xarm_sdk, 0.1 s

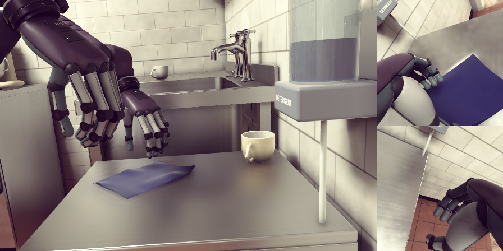R 601 -243 192, -15 13 -98, 93 -31 -18, 32, tips 15 18 140, 21 66 141, 4 65 141, -13 66 136, -27 69 121. L 622 89 66, 1 -1 -100, -64 77 -1, 80, tips 15 6 140, 21 -89 140, 4 -90 140, -13 -90 136, -27 -93 121. Camera 751 -675 281, -1 98 -21, 100 -1 -7
right.set_servo_cartesian([601.3, -243.1, 192.3, -169.6, -4.2, 70.9])
right.set_gripper_position(241)
right.move_thumb(15.1, 18.1, 139.8)
right.move_index(21.0, 65.8, 140.6)
right.move_middle(3.7, 65.3, 140.6)
right.move_ring(-12.7, 66.3, 135.7)
right.move_little(-27.2, 68.7, 120.7)
left.set_servo_cartesian([621.6, 89.3, 66.5, -179.3, -0.1, -140.0])
left.set_gripper_position(594)
left.move_thumb(14.6, 5.5, 139.9)
left.move_index(20.9, -89.1, 140.4)
left.move_middle(4.1, -89.6, 140.2)
left.move_ring(-12.6, -90.2, 136.2)
left.move_little(-27.3, -92.8, 120.9)

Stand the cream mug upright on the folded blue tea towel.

right.set_servo_cartesian([601.2, -243.1, 192.3, -169.5, -4.2, 70.9])
right.set_gripper_position(243)
right.move_thumb(15.1, 18.0, 139.8)
right.move_middle(3.7, 66.1, 141.0)
left.set_servo_cartesian([627.7, 90.8, 69.6, -178.6, -0.1, -139.0])
left.set_gripper_position(693)
left.move_thumb(14.6, 17.5, 139.9)
left.move_index(20.9, -102.1, 140.4)
left.move_middle(4.1, -101.6, 140.2)
left.move_ring(-12.6, -102.2, 136.2)
left.move_little(-27.3, -104.7, 120.9)
